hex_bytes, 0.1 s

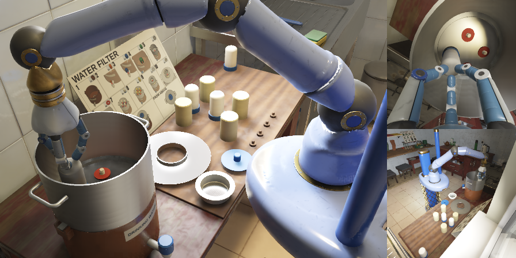R -271 531 579, 0 100 1, 94 0 -34, 15, tips 0 -16 147, 14 8 147, -14 7 146. Base. Camera 805, -1 62 79, 100 1 0

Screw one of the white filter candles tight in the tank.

80180681D800800800E3E800800800800800800800800800800800800
